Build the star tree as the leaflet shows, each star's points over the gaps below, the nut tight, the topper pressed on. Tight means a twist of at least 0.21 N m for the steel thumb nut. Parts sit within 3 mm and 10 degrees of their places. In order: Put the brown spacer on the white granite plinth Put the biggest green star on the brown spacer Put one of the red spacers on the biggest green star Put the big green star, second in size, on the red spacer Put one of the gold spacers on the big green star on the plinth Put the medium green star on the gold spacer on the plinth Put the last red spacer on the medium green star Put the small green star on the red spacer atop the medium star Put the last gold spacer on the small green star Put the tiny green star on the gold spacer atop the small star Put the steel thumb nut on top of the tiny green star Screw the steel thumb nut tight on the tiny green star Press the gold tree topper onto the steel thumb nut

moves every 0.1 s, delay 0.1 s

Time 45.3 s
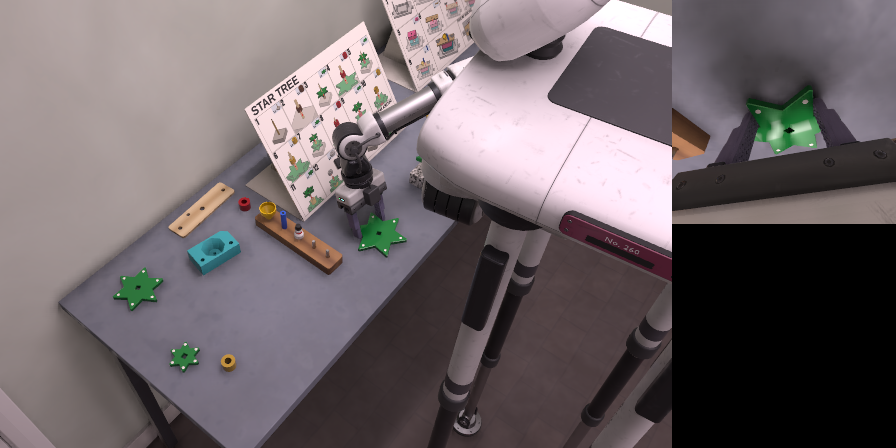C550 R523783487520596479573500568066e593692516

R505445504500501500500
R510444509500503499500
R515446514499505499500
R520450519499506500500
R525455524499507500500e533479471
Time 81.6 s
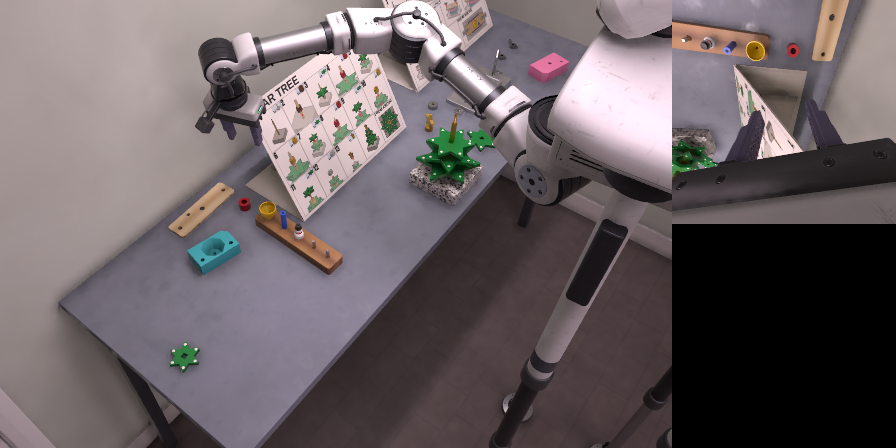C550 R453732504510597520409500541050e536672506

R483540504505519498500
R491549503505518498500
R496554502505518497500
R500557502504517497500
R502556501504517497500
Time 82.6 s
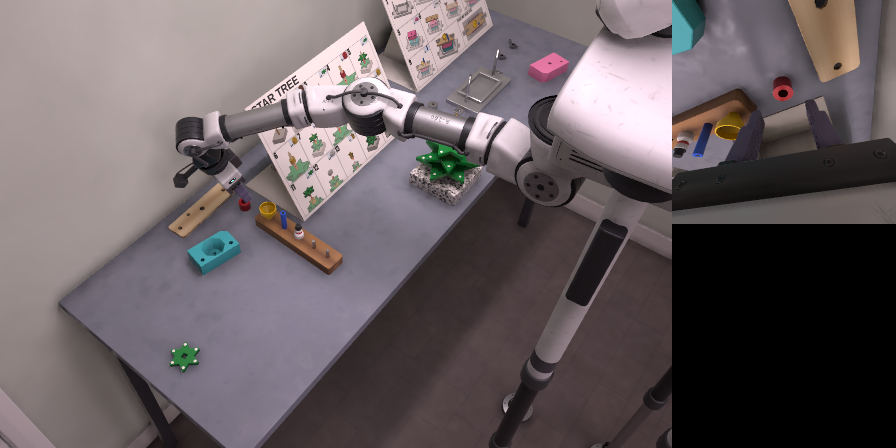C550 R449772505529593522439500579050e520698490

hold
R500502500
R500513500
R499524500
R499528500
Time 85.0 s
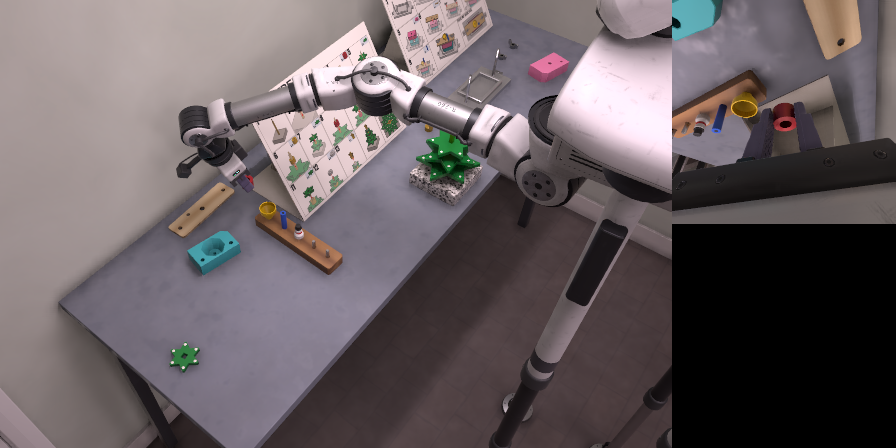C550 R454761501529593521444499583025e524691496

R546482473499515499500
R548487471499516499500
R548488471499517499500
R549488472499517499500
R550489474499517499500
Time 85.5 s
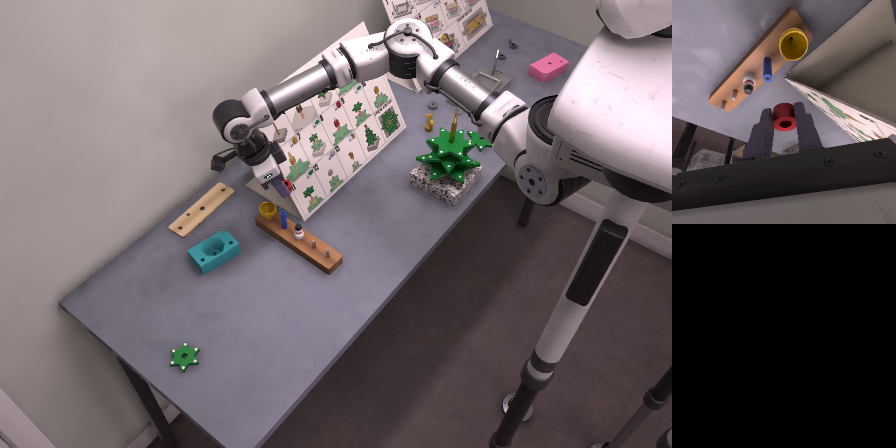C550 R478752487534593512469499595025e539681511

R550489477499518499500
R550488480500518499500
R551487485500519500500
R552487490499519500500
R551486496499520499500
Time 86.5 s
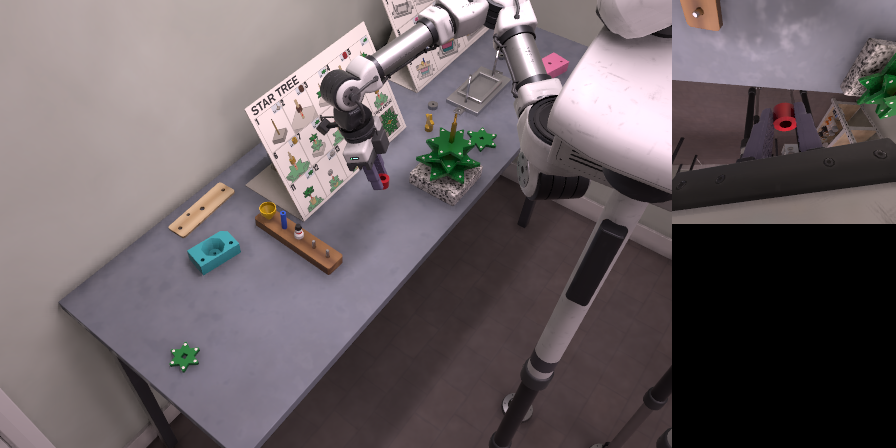C550 R530739481533594488534500594025e585666528

R542487531499519499500e568507500
R539488535499518499500e567500493
R536489539500517500500
R533490541500516499500
R532490542500516499500
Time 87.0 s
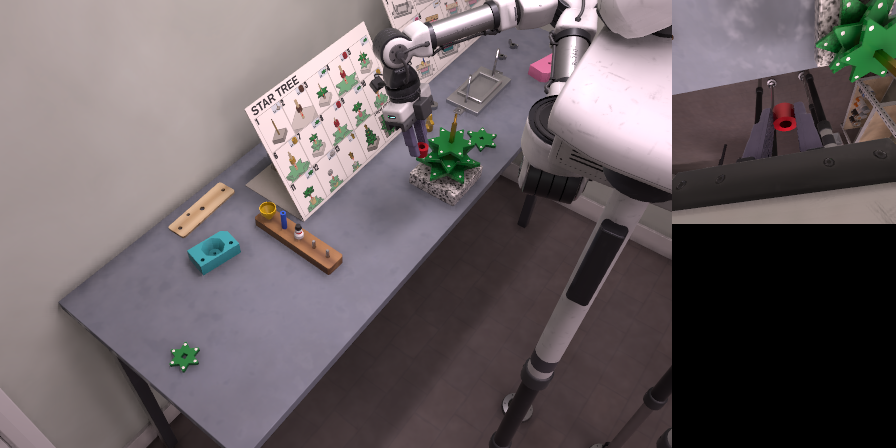C550 R550733498528593478562500578025e620667526

R532490542500516500500
R532489542501515500500
R531489541501515499500
R526491536500513499500
R520493528500510500500
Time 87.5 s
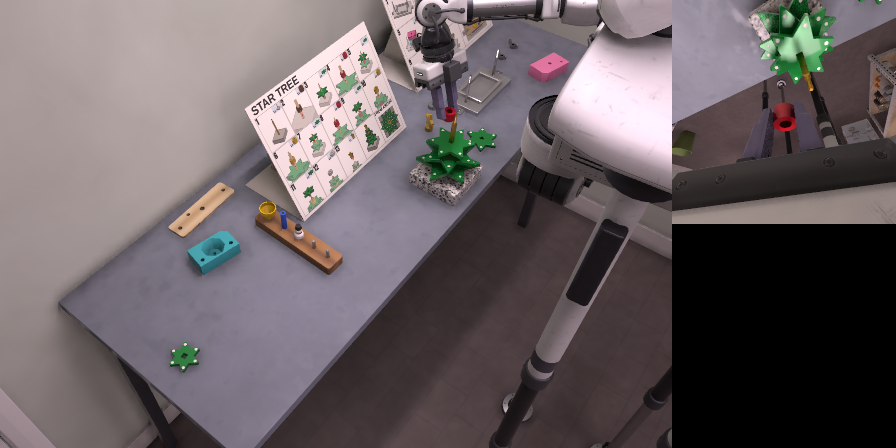C550 R567727520521593471582500558025e641666517

R511496515500505500500
R504499505
hold
hold
R500505500500500499500
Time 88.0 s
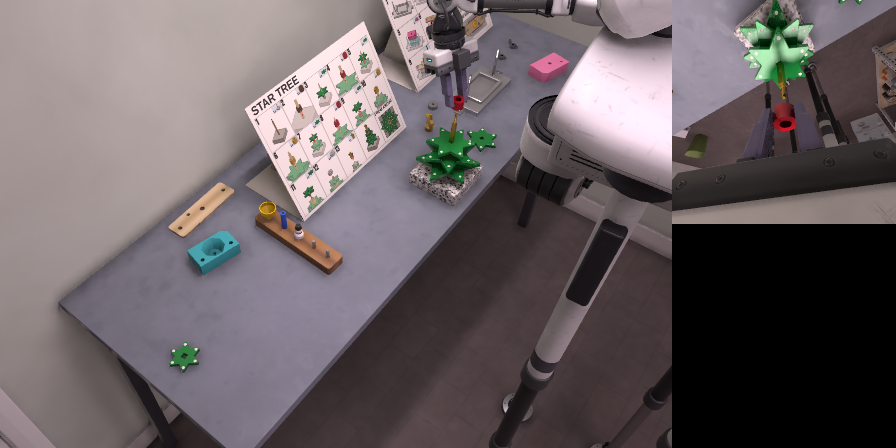C550 R571726525519593469585500552025e645666514

R500511500499500499500
R500515500
R500515500
R501515499
R500514500
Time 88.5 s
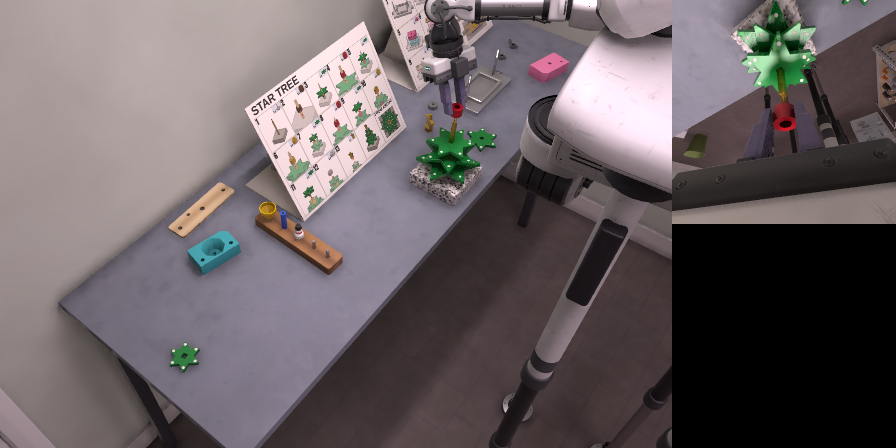C550 R571732525520593468585500552025e645668516

R500513500
R500512500
R500512500
R500513500
R500520500
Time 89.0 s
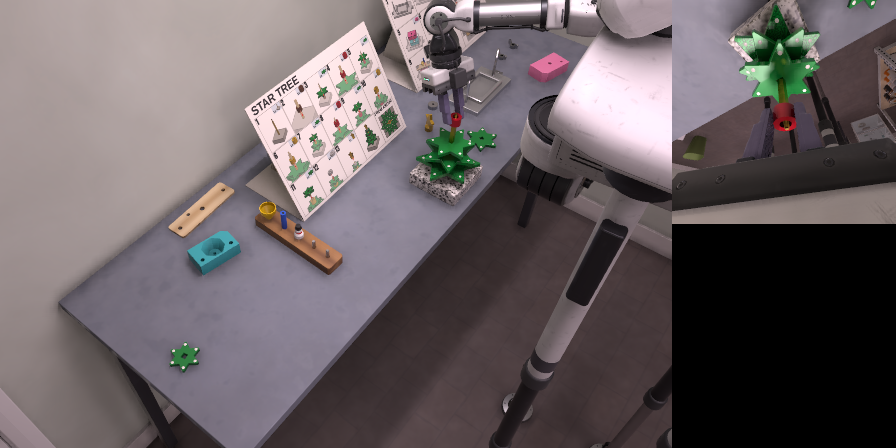C550 R571739525520593468585500552025e645672517

R500527500
R500529499
R500526500500500500520
R500516500
hold
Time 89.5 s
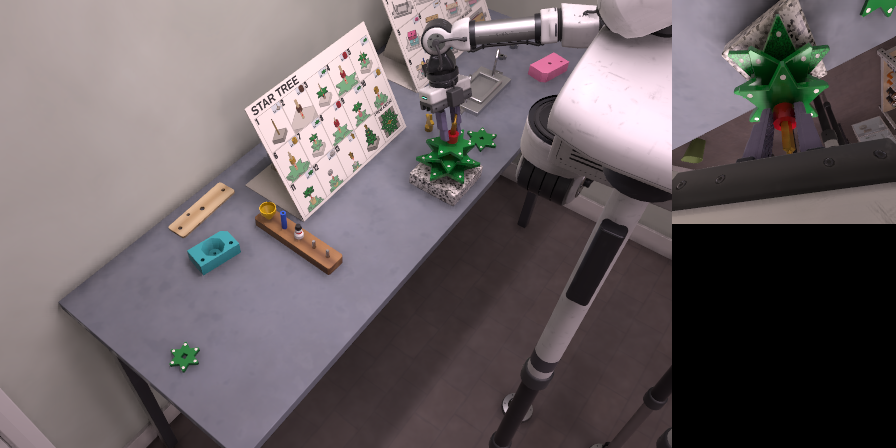C550 R571752525520592468585500552025e644678519

R500501500
hold
hold
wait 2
R497486505
R493473513500500500537e493491502
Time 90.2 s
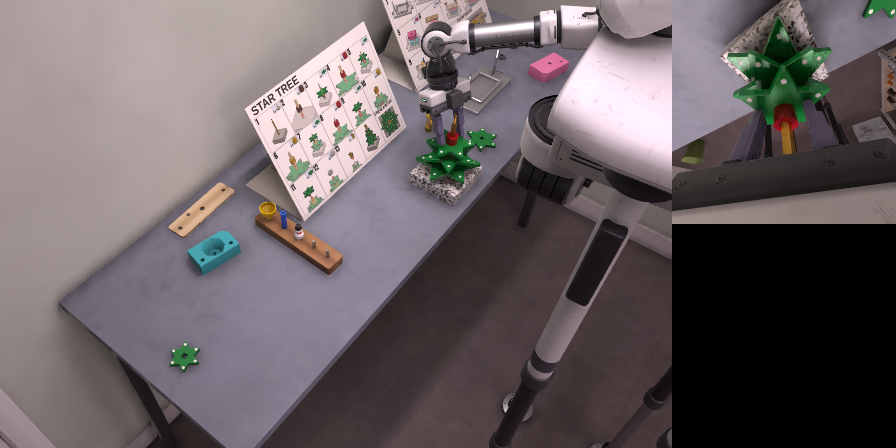C550 R571752525520593468585500552045e644678519

R487471529
R487478541501499501500
R507488542505496503500
R532497535508493505500
R545511529510491507500
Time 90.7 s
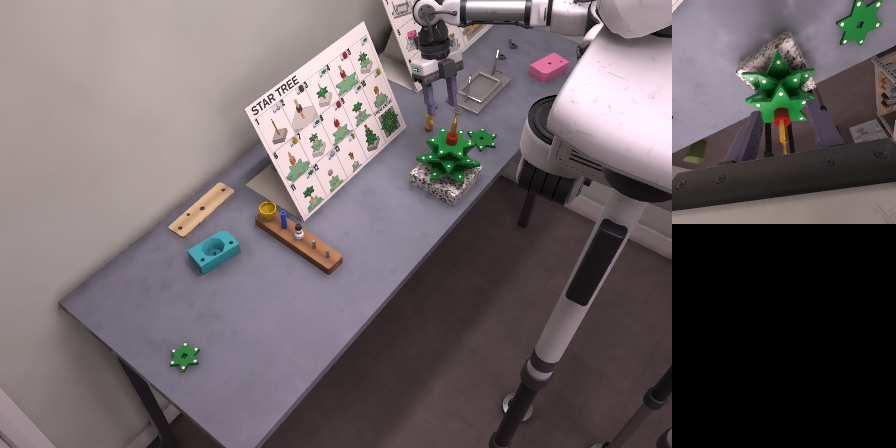C550 R568741540519594471584500554059e640675521

R545525526510491507500
R539537524510491507500
R535543521509491507500
R531546518508492507500
R528546517508493507500
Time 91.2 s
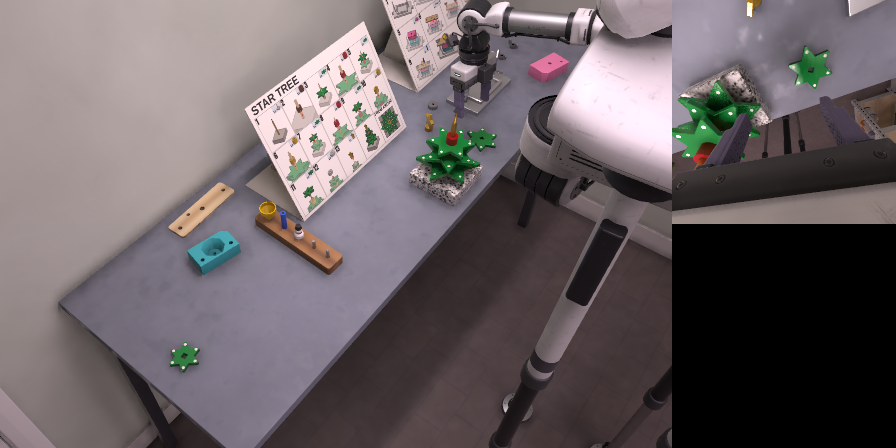C550 R589755553510599489574500567082e658682509

R522541514507494507500
R516533510505495505500
R509519505503497503500
hold
hold
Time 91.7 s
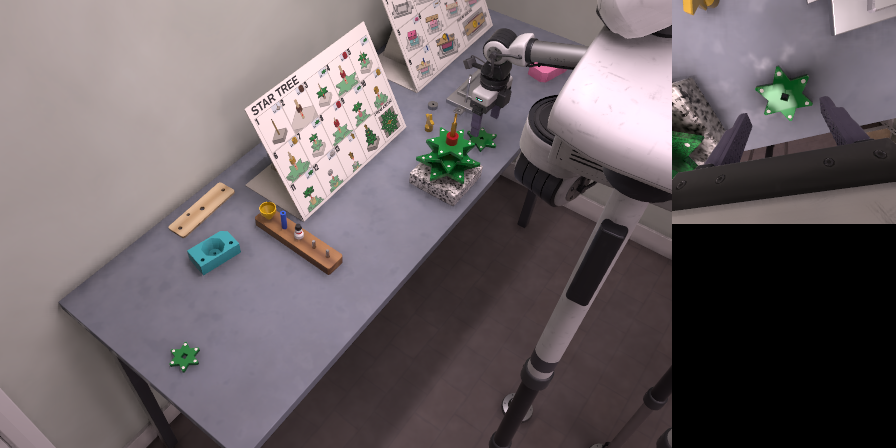C550 R600773559500600500567500574082e666694502

hold
R500512501
R500524501e498515502
R499529500e498518502
R499526500500500500460e497517502
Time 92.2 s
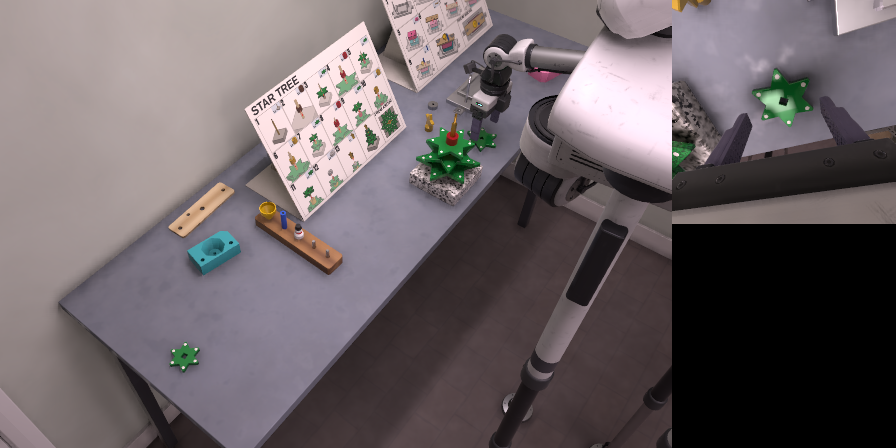C550 R600778560500600500567500574082e666697502

R499517500500500500460
R500509501501500500460
hold
R500500500500500500460
R500499500500500500460
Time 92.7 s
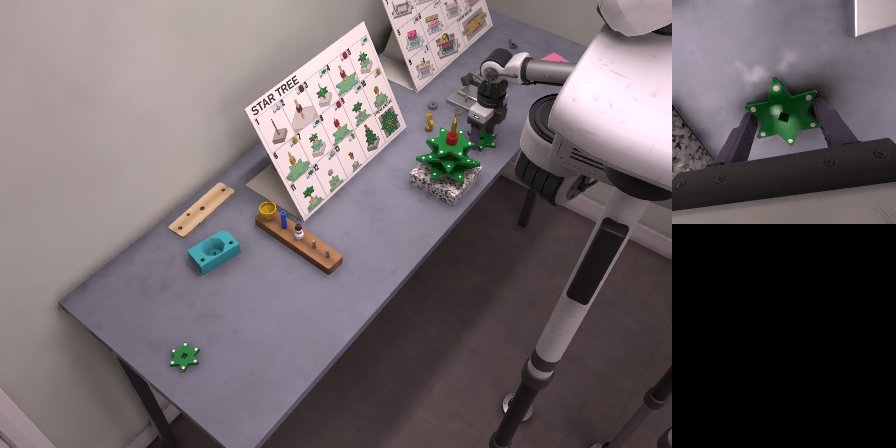C550 R600786560500600500567500574063e665701503

R500500500500500500490
R500500500500500500490
R500500500500500500490
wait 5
R500483500
R500465500500501500500
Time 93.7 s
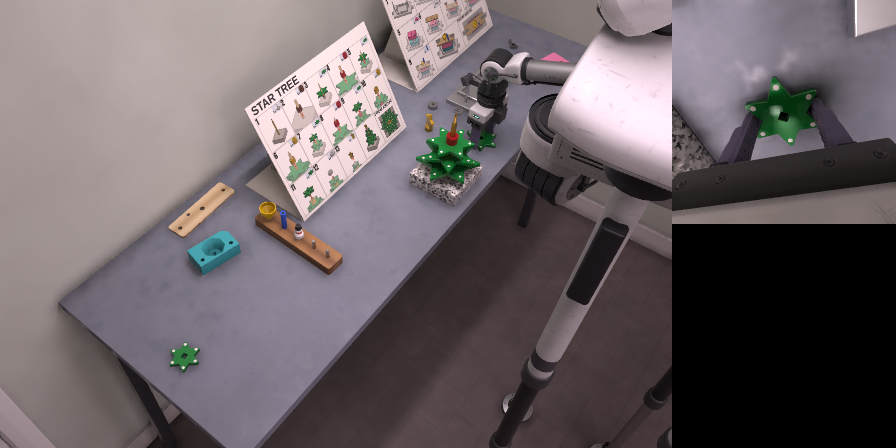C550 R599784560500600500567500574062e665700503

R500452499500505500500
R500448498499510500500
R499447498499515500500
R497449497500518500500
R494454493500519500500
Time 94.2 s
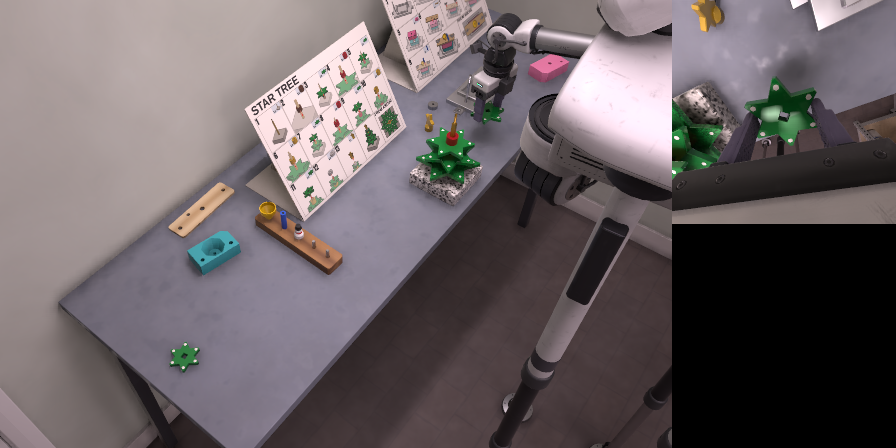C550 R599760559500600500579500562062e667689501

R491459489499519500500
R488464485499519500500
R484467481500518500500
R480471475500518500500
R477476470500519500500
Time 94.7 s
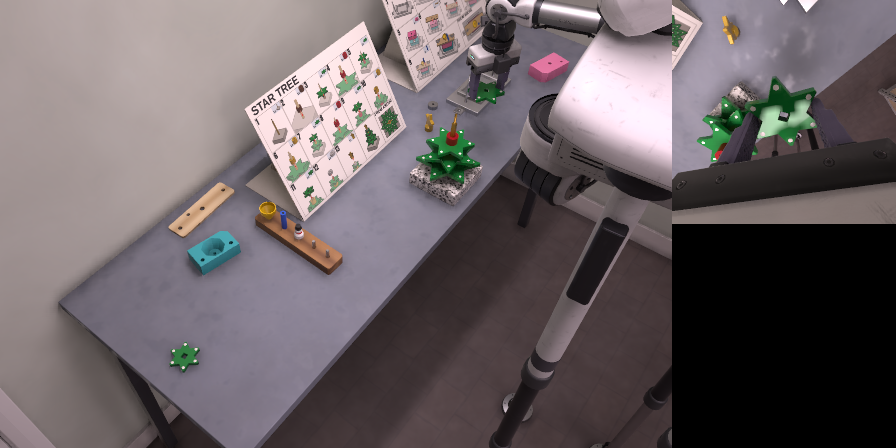C550 R593740552500600501595500532062e667676499

R474480466499519500500e493484500
R471483463499519500500e491484502
R469484461499519500500
R468485461500518500500e488489509
R473488467500516500500e490501512
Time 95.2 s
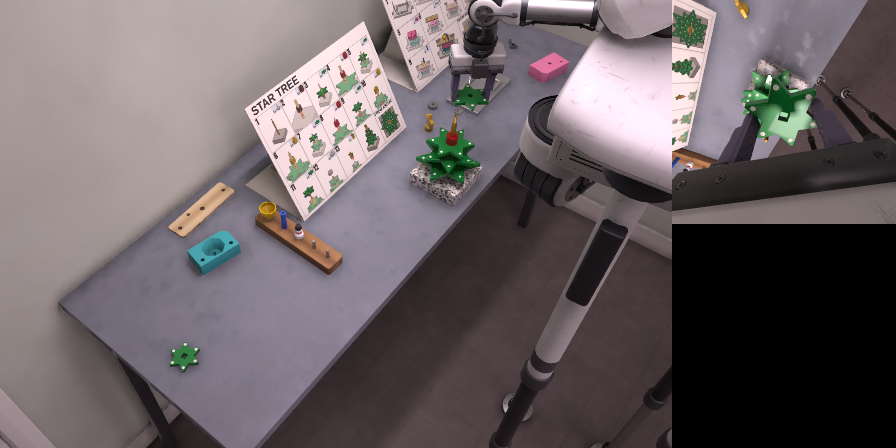C550 R577730531501600500600499495062e661665500

R480491475499512500500e492501510
R489495486499507501500
hold
hold
hold
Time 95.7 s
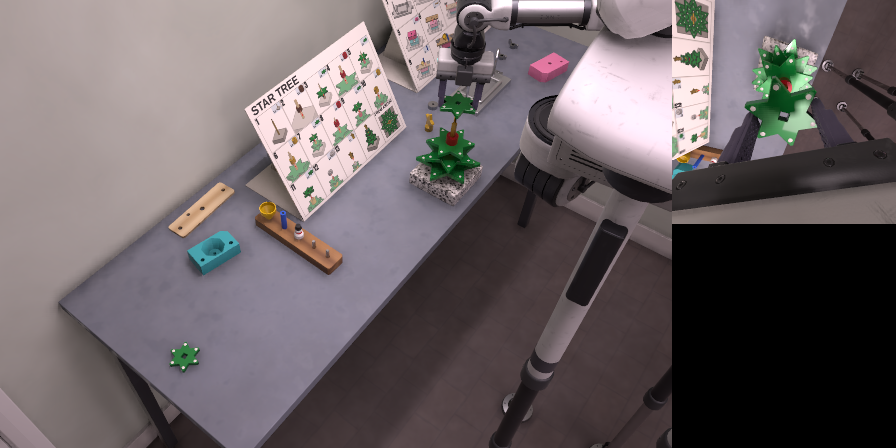C550 R571727524500600500599500484062e659665502

hold
hold
R500505500
R500510500
R500514500
R500515500
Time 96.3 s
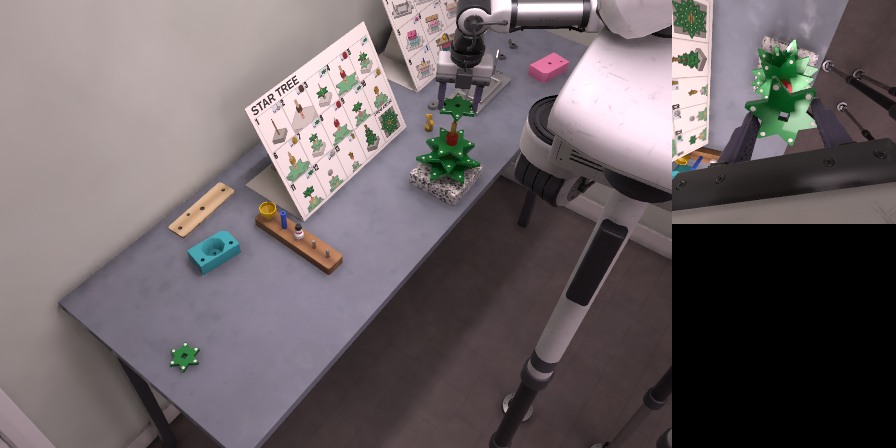C550 R572730524500600500599500484062e659666503

R500514500
R500513500
R500511500
R500510500
R500507500
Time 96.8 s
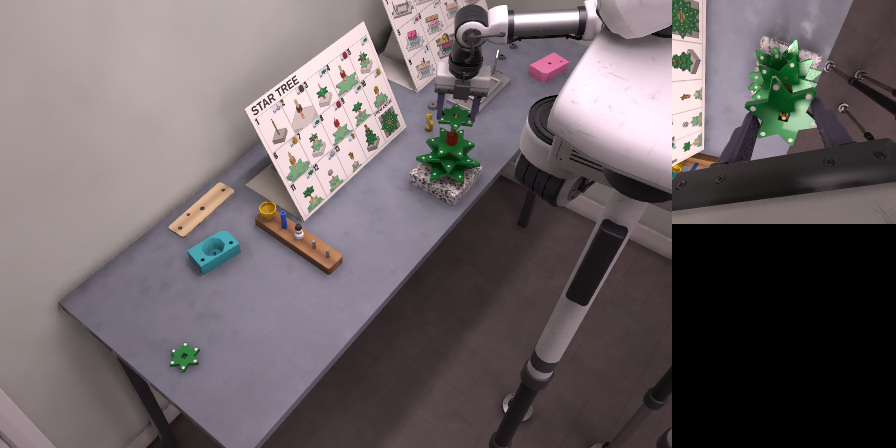C550 R572737524500600500599500484062e659669504

R500506501
R500505501
R500505500
R500506500
R500508500
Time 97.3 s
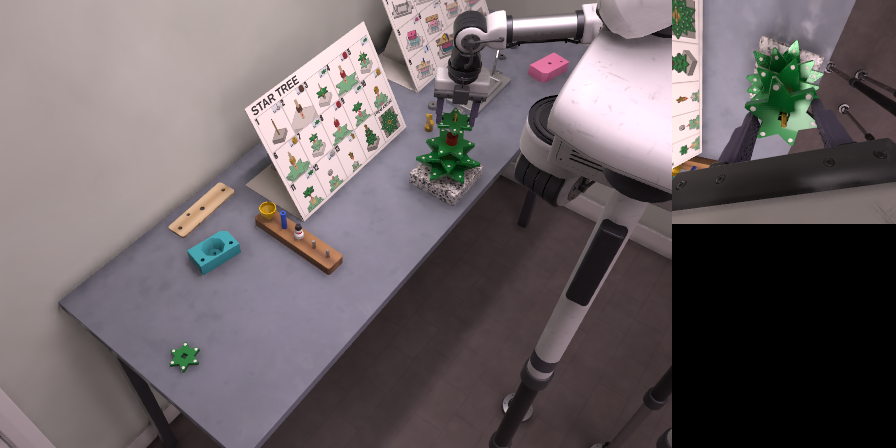C550 R572740524500600500599500484062e659670505

R500511500
R500515499
R500516500
R500515500500501500516
R500510500
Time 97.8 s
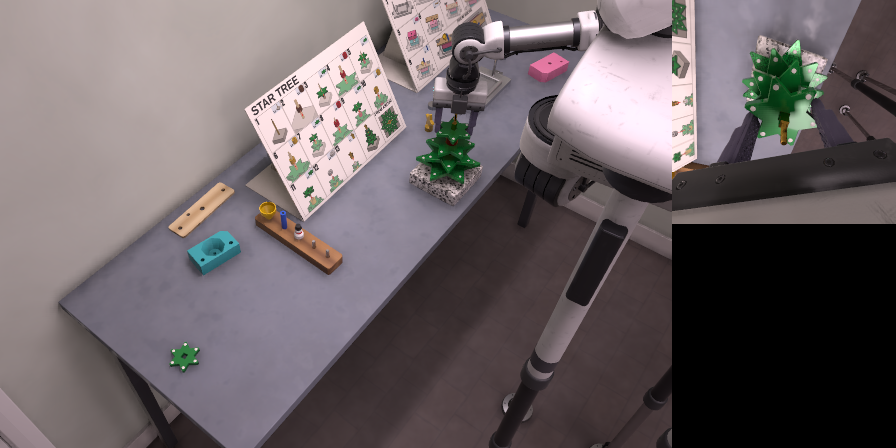C550 R572747524500600500599500484062e659673506

R500504500500500500500
hold
R500500500
hold
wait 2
R501486506
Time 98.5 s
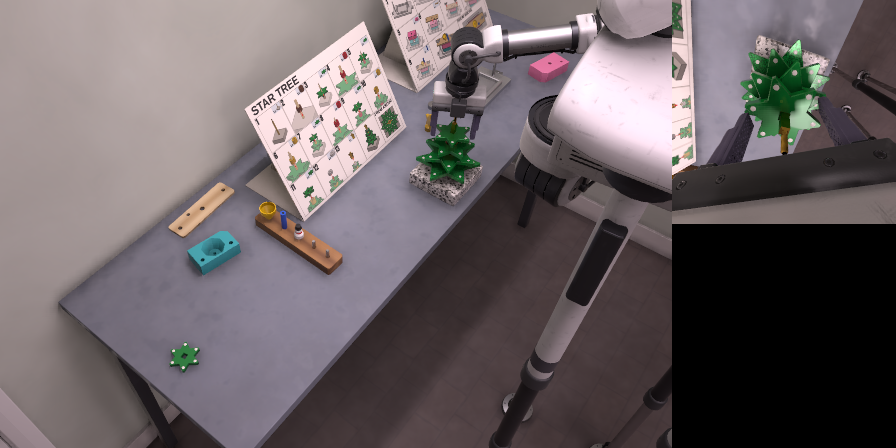C550 R571749524500600500599500483078e659674507

R502474514500500500472
R504474530500501500500
R506485545500502500500
R507498554499505500500
R506509556499509500500e490513514
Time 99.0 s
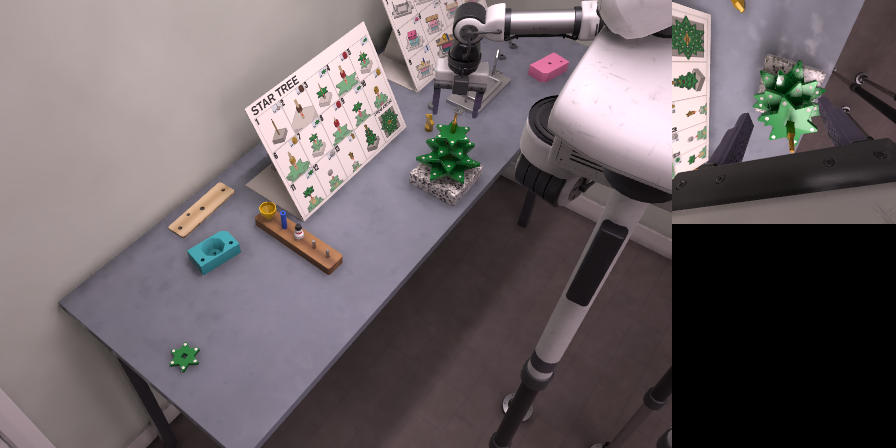C550 R573740536500600499598500482078e658671506

R503517554499512500500
R498522553499513500500
R492524552499514500500
R487524551499514501500
R482524548499514501500
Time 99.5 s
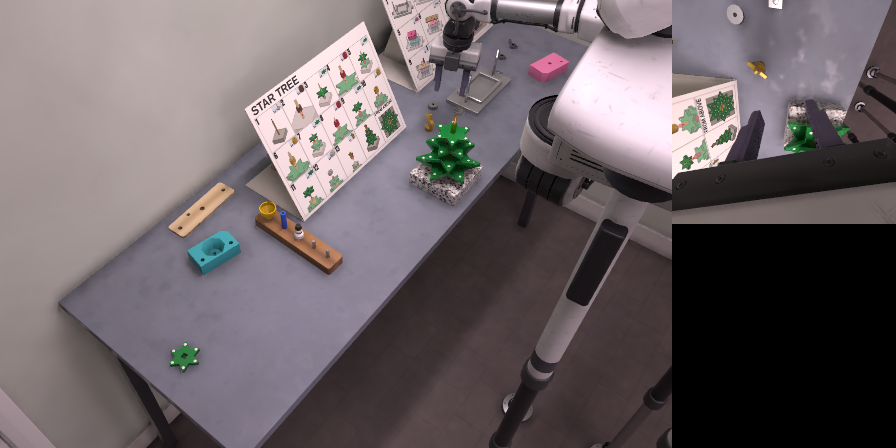C550 R573749566499600495592499460050e646681519

R478524546499515501500
R472524544500515501500
R467524542500515501500
R463524539500514501500
R461523537499514501500
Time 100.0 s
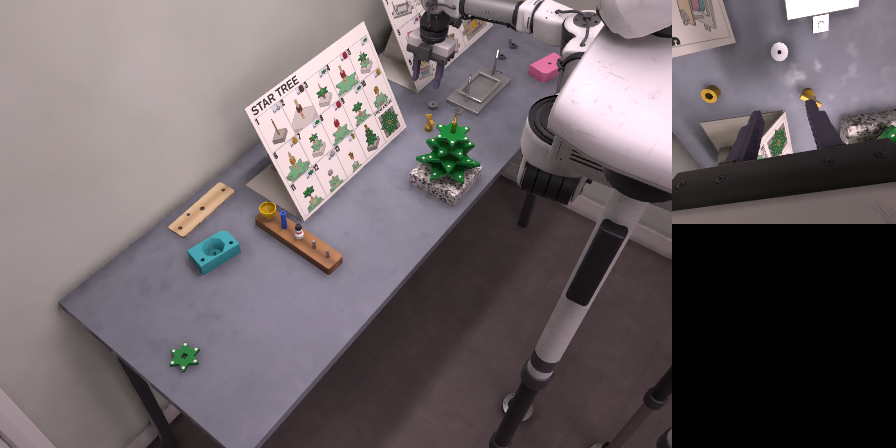C550 R560761589496600493578499438050e622691530

R458522535500514501500
R456522532500513501500
R460519525500511501500
R468514518500509501500
R482507510
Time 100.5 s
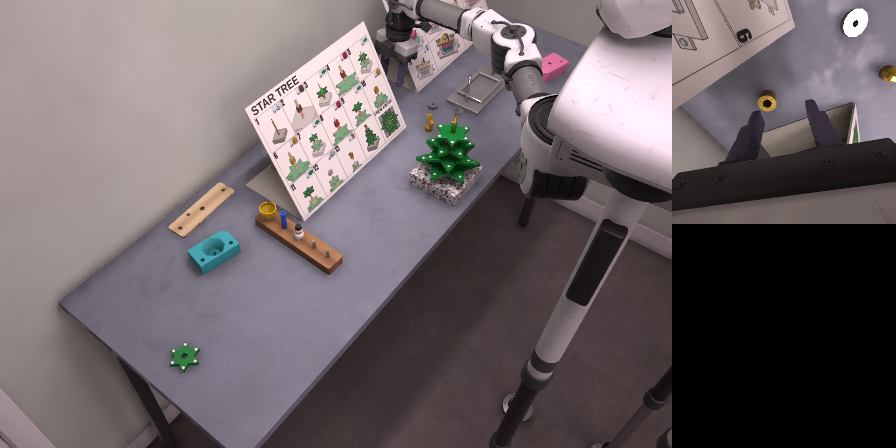C550 R541770604492599492564499423050e595699534

R493503503
hold
hold
R499512501
R499524501
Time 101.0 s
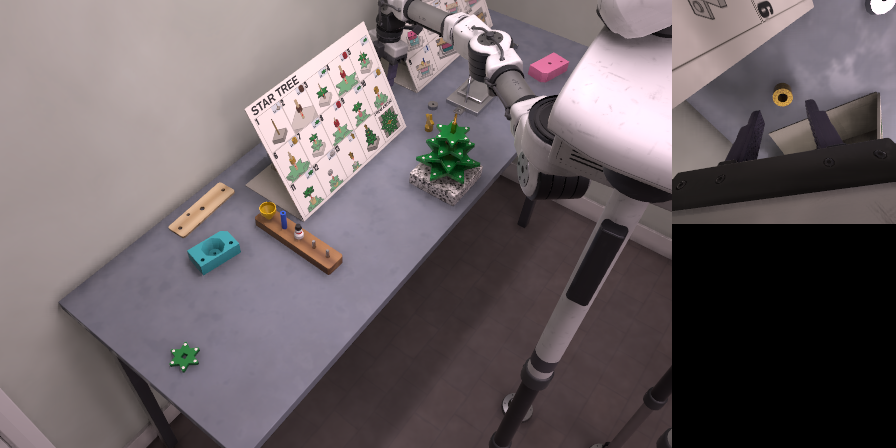C550 R537772607492599493561500421050e586702533

R499530500
R500526500500500500460
R500517500500500500460
R500508500501500500460
R500503500
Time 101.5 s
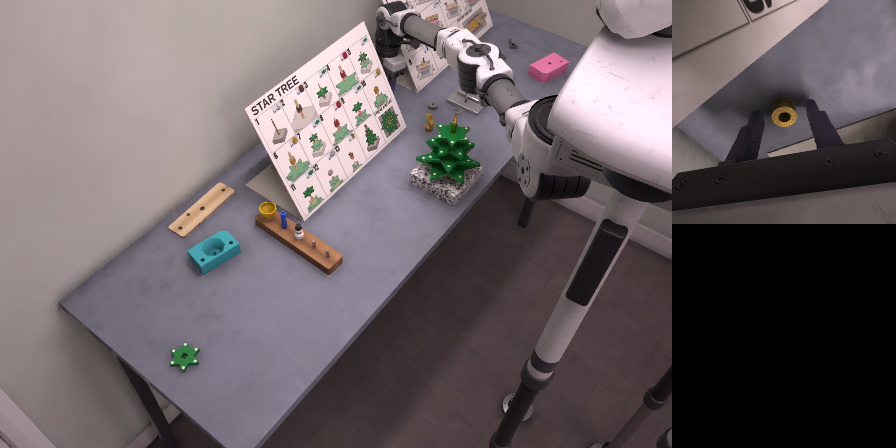C550 R537784607492599493561499421049e581708531

R500501500500500500465
hold
hold
hold
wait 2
R502484499
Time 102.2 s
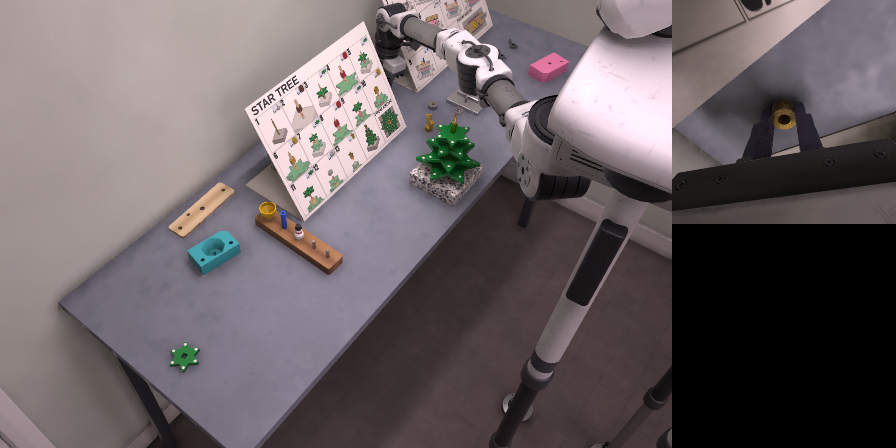C550 R537785607492599493561500421025e581709531

R505468497500499500500
R515460490500495500500
R525464481500491500500
R533470473499488500500
R536474468499486500500
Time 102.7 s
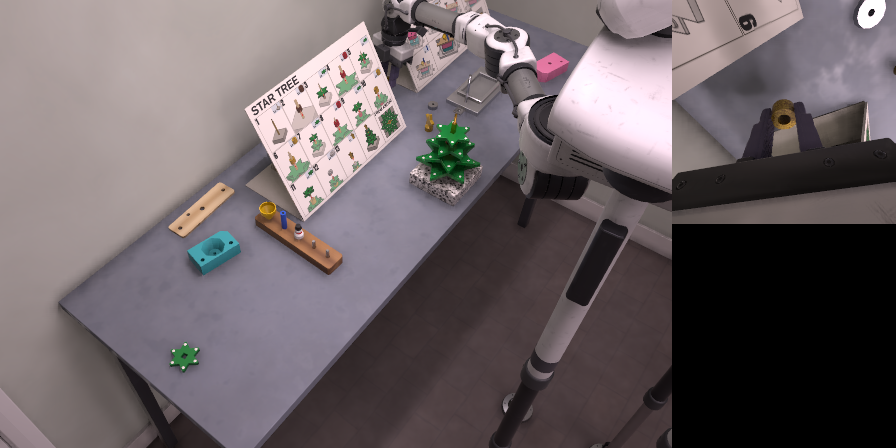C550 R542771603492600494566500425025e599699534

R535476465499484500500
R533475463499484500500
R530475461499484500500e548486485
R527475460499484500500e544487483
R524475459499484500500e537484483
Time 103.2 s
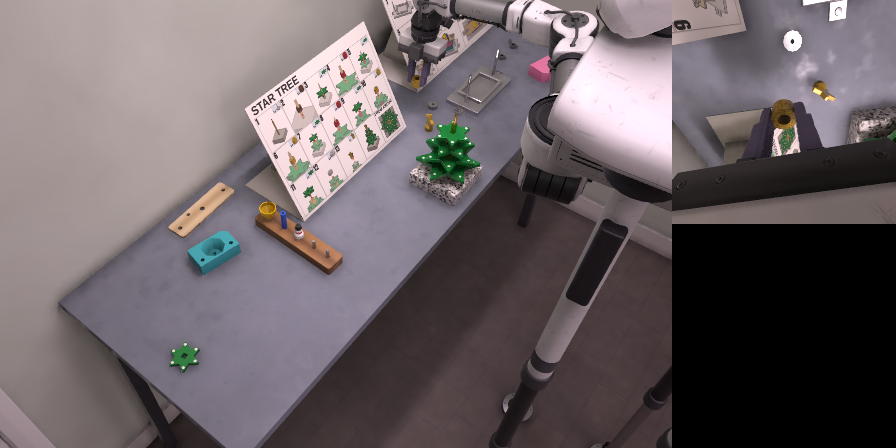C550 R559758585495600492584500445025e628689528

R521475458499484500500
R518475456499484500500
R516475455499483500500
R512475455499483500500
R509475454499484500500
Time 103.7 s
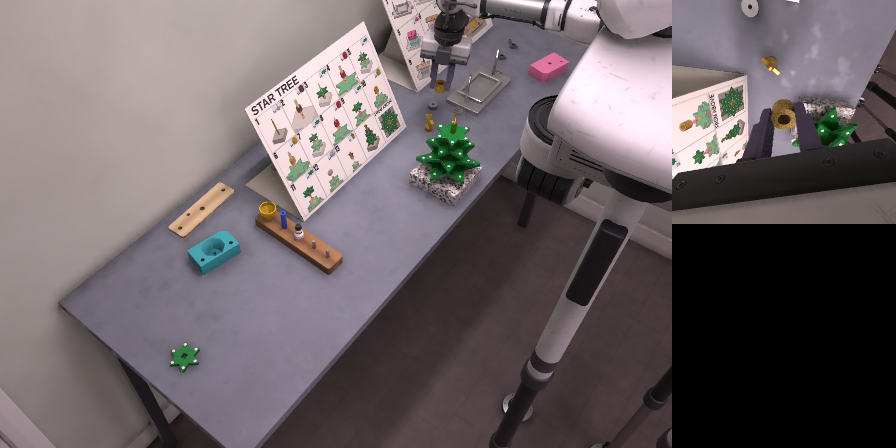C550 R570745562497600491596500471025e646680518

R506475453499484500500
R503475452499484500500
R500475452499485500500
R498476453499486500500
R497480460499488500500
